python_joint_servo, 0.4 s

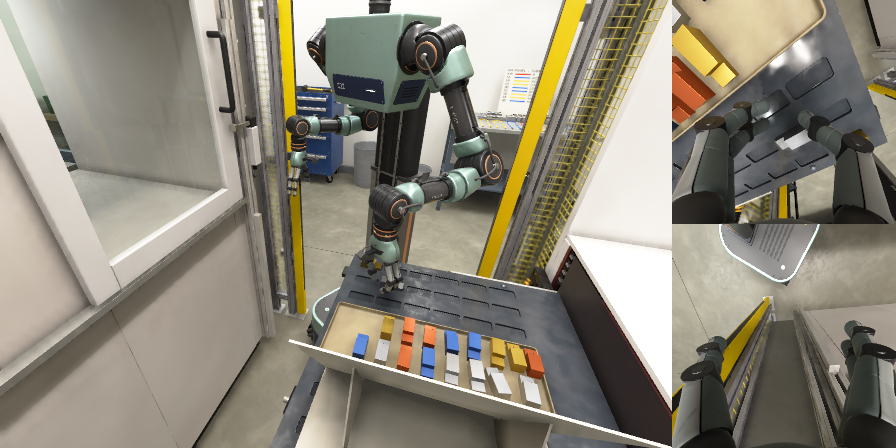R joints -40 -8 137 -6 -96 -37, 206 -222 115, 0 0 -100, 85 52 0, 126, tips 0 -75 146, 12 74 147, -12 74 147. L joints -15 29 108 28 -92 94, 341 360 75, -1 0 -100, -9 -100 0, 31, tips 0 25 145, 12 -23 146, -12 -23 146. Torso joints 846. Base. Camera 833 766 620, -55 -66 -51, -78 63 2
right.servo_j([-0.697, -0.139, 2.383, -0.108, -1.675, -0.654])
right.gripper.move(0.126)
right.move_thumb(0.000, -0.075, 0.146)
right.move_index(0.012, 0.074, 0.147)
right.move_middle(-0.012, 0.074, 0.147)
left.servo_j([-0.258, 0.509, 1.892, 0.492, -1.602, 1.639])
left.gripper.move(0.031)
left.move_thumb(0.000, 0.025, 0.145)
left.move_index(0.012, -0.023, 0.146)
left.move_middle(-0.012, -0.023, 0.146)
torso.move(0.846)
base.move(0.000, 0.000, 0.000)

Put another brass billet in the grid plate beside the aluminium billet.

right.servo_j([-0.697, -0.137, 2.383, -0.107, -1.676, -0.652])
left.servo_j([-0.077, 0.630, 1.618, 0.625, -1.537, 2.093])
left.move_thumb(0.000, 0.024, 0.145)
left.move_middle(-0.012, -0.024, 0.146)
